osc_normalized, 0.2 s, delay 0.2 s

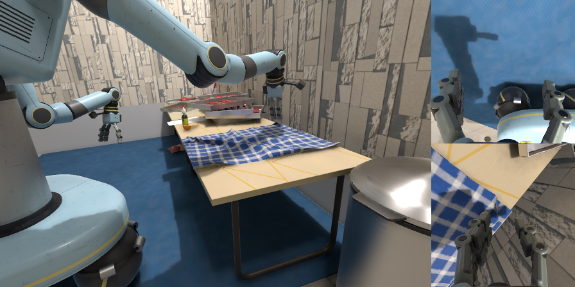R 746 -492 390, 40 0 -92, 92 1 40, 37. L 466 241 283, -24 0 -97, 0 -100 0, 104. Camera -158 -704 582, 82 47 -32, 48 -88 -7

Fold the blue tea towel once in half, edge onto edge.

[0.012, 0.007, -0.017, 0.000, 0.000, 0.000, 0.29, 0.000, 0.000, 0.000, 0.000, 0.000, 0.000, -1.00]
